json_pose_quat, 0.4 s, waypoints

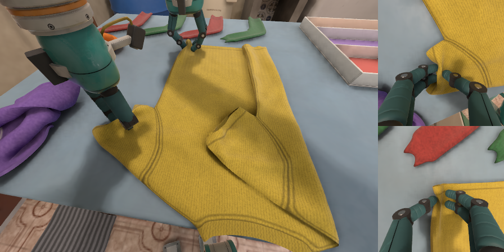R 617 -103 17, 16 -13 -98, -34 -94 7, 14, tips 0 -16 144, 12 16 146, -12 14 144. L 352 71 15, -2 -1 -100, -84 -55 2, 7, tips 0 11 142, 12 -13 145, -12 -13 145. Base. Head -11 54. Camera 179 -14 210, 57 -12 -81, -20 -98 0
{"right": {"position": [0.617, -0.103, 0.017], "rotation": [0.050, 0.980, -0.168, 0.092], "gripper": 0.014, "thumb": [0.000, -0.016, 0.144], "index": [0.012, 0.016, 0.146], "middle": [-0.012, 0.014, 0.144]}, "left": {"position": [0.352, 0.071, 0.015], "rotation": [0.011, 0.879, -0.477, -0.006], "gripper": 0.007, "thumb": [0.000, 0.011, 0.142], "index": [0.012, -0.013, 0.145], "middle": [-0.012, -0.013, 0.145]}, "base": [0.000, 0.000, 0.000], "head": [-0.200, 0.949]}

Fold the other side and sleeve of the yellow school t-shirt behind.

{"right": {"position": [0.615, -0.109, 0.014], "rotation": [0.050, 0.980, -0.169, 0.092], "gripper": 0.003, "thumb": [0.000, -0.009, 0.142], "index": [0.012, 0.009, 0.144], "middle": [-0.012, 0.010, 0.145]}, "left": {"position": [0.347, 0.069, 0.013], "rotation": [0.011, 0.879, -0.477, -0.007], "gripper": 0.000, "thumb": [0.000, 0.007, 0.142], "index": [0.012, -0.008, 0.144], "middle": [-0.012, -0.009, 0.145]}}
